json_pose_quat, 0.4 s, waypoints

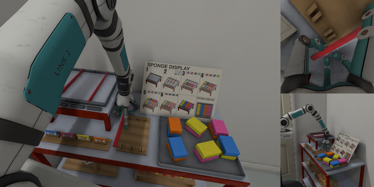R 615 68 5, 0 3 -100, -15 99 3, 32, tips 0 -24 132, 113 -36 129, 14 19 133, -14 19 132, -110 -36 132. Base. Camera 99 -156 596, 76 20 -62, 29 -96 5
{"arm": {"position": [0.615, 0.068, 0.005], "rotation": [0.000, 0.075, -0.997, -0.013], "gripper": 0.032, "thumb": [0.000, -0.024, 0.132], "index": [0.113, -0.036, 0.129], "middle": [0.014, 0.019, 0.133], "ring": [-0.014, 0.019, 0.132], "little": [-0.110, -0.036, 0.132]}, "base": [0.000, 0.000, 0.000]}

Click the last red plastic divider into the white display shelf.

{"arm": {"position": [0.615, 0.068, 0.001], "rotation": [0.002, 0.075, -0.997, -0.009], "gripper": 0.033, "middle": [0.015, 0.019, 0.132], "little": [-0.114, -0.037, 0.128]}}
